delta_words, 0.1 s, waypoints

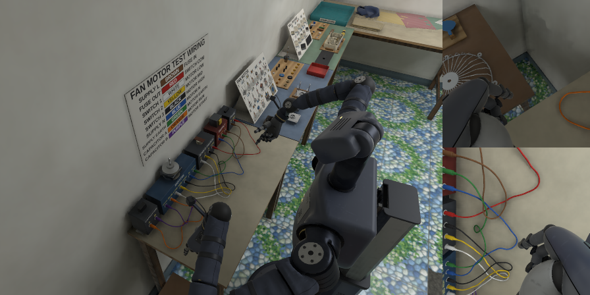R 188 962 1046, -81 31 -50, 18 94 29, 69, tips 15 -12 123, 15 101 125, 7 44 74, -10 41 66, -21 38 59. L -82 986 516, -9 88 46, 56 -34 76, 72, tips 15 12 123, 15 -106 124, 7 -43 74, -10 -40 66, -22 -40 59. Camera 1166, 1 70 71, 100 -1 0

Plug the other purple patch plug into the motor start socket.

R right 4 tipaway 0t501501500i500504498m499500499r500500500l500500500 L right 1 up 2 near 2 tipaway 0 close 1t501500500i500501500m500500498r500499500l500500500
